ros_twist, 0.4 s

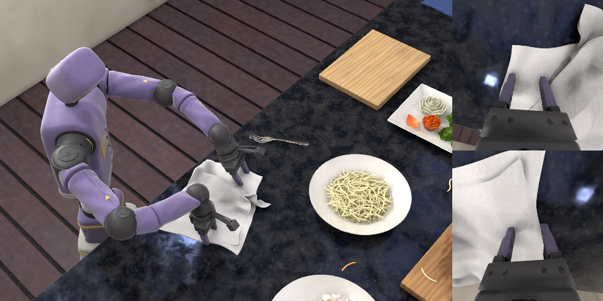R 388 -243 14, 10 -4 -99, -41 -91 0, 44. L 492 -40 15, 33 -15 -93, -43 -90 0, 41. Camera 503 -1168 1440, -3 66 -75, 100 -3 -6

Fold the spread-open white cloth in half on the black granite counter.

right_twist: {linear: {x: -0.020, y: -0.060, z: -0.001}, angular: {x: 0.00, y: 0.00, z: 0.04}}
right_gripper: {position: 0.039}
left_twist: {linear: {x: 0.000, y: -0.001, z: -0.001}, angular: {x: 0.00, y: 0.00, z: 0.00}}
left_gripper: {position: 0.034}
